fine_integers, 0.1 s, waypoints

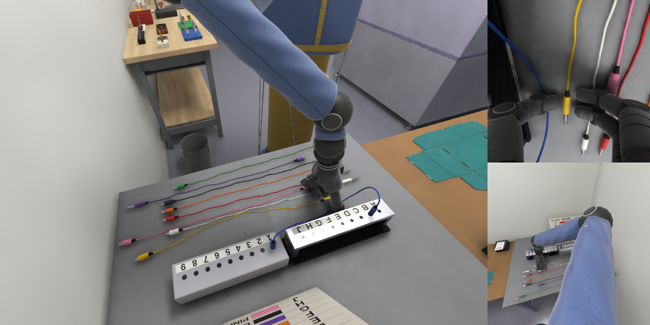R 698 123 5, -4 18 -98, -89 -45 -5, 20, tips 0 -22 158, 15 20 159, -15 20 160. Base. Camera 1154 -40 652, -66 -17 -73, -19 98 -5
69751,12274,473,-25657,15637,1854,1978,0,-2200,15843,1517,2026,15863,-1517,2030,15967,0,0,0

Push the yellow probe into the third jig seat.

69700,12277,235,-25641,15610,1817,2011,0,-2212,15835,1517,2137,16014,-1517,2063,15983,0,5,4
